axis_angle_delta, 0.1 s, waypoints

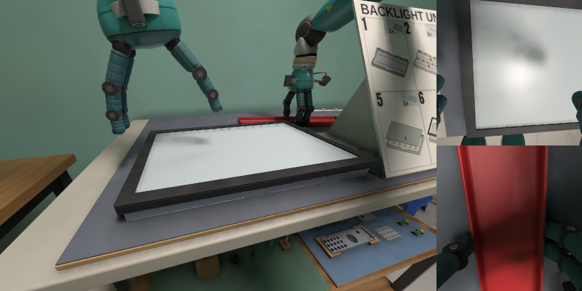R 585 -375 847, -1 -1 -100, -98 22 1, 65, tips 0 -42 145, 12 40 146, -12 40 146. L 430 -5 927, 0 -15 -99, -1 -99 15, 126, tips 0 75 145, 12 -74 147, -12 -74 147. Base. Head -14 26. Camera 190 -23 979, 87 -22 -44, -25 -97 0

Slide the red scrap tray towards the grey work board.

right position: 0.0 0.0 0.1; gripper: 7.3; thumb: 0.0 -0.5 0.0; index: 0.0 0.5 0.0; middle: 0.0 0.5 0.0
left position: 0.0 0.1 0.1; rotation: 0.88 -0.46 -0.09 0.6
base: 0.0 0.0 0.1
head: 0.3 -0.1
